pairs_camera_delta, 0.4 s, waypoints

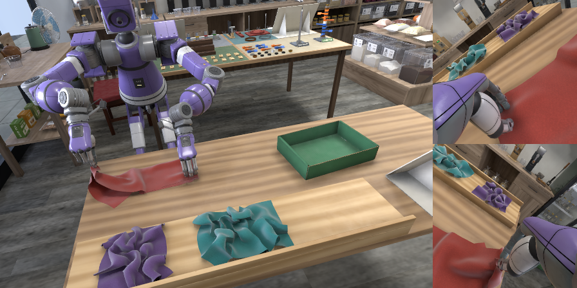R -411 65 885, 7 82 57, 22 54 -81, 0, tips 15 41 123, 16 55 124, 7 45 63, -10 44 55. L -111 102 1002, 8 84 54, -22 -51 83, 19, tips 15 -33 123, 21 -66 125, 4 -68 125, -13 -67 122. Base. Camera 658, -7 -82 -57

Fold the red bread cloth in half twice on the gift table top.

R: position x=+0 y=+0 z=+0 thumb thumb_x=+2 thumb_y=+12 thumb_z=-4 index index_x=+3 index_y=-14 index_z=-6 middle middle_x=+0 middle_y=+0 middle_z=+0 ring ring_x=+0 ring_y=-1 ring_z=+0 | L: position x=+0 y=+1 z=+1 rotation rx=+0.2 ry=+0.0 rz=+0.0 grip=-19 thumb thumb_x=+1 thumb_y=-13 thumb_z=-4 index index_x=+0 index_y=+8 index_z=-2 middle middle_x=+0 middle_y=+4 middle_z=-1 ring ring_x=+0 ring_y=+4 ring_z=+0 | base forward=+0 left=+0 turn_left=+0.0
